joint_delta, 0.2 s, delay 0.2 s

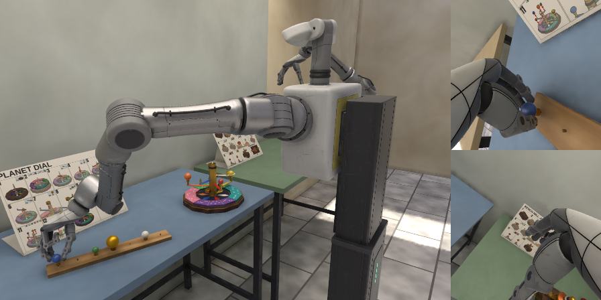R joints -9 90 58 122 98 -100 31, 409 -524 522, 0 0 -100, 100 0 0, 104, tips 9 -10 133, 25 112 135, 7 113 135, -11 113 131. L joints 71 73 -120 87 41 -52 99, 611 641 49, -22 30 -93, -77 -64 -2, 20, tips 16 -32 134, 26 -68 136, 7 -69 136, -11 -46 61. Torso joints 791. Base. Camera -329 1010 611, 58 -77 -26, -80 -60 -1

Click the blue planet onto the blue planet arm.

R500501500498501500500500t500500500 L562523495596516426499485t499491498i499505499m500505498r500500500 T499 B500500500
